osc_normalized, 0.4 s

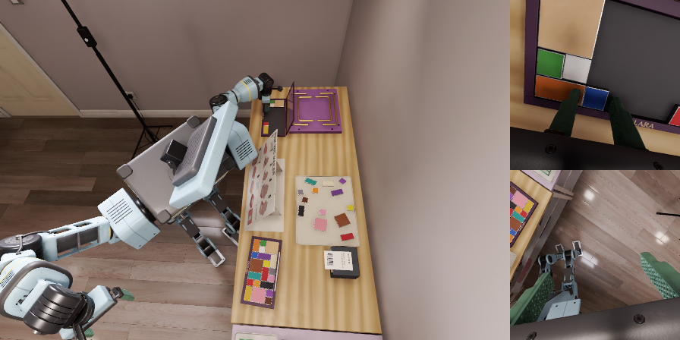R 358 -398 530, 0 0 -100, 0 -100 0, 110. L -202 703 27, 0 0 -100, 69 -73 0, 37. Base. Camera 690 -109 1310, -41 30 -86, 69 72 -7

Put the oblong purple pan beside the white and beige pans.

[0.000, 0.000, 0.000, 0.000, 0.000, 0.000, -1.00, 0.050, -0.013, 0.107, 0.000, 0.000, 0.000, 0.32, 0.000, 0.000, 0.000]
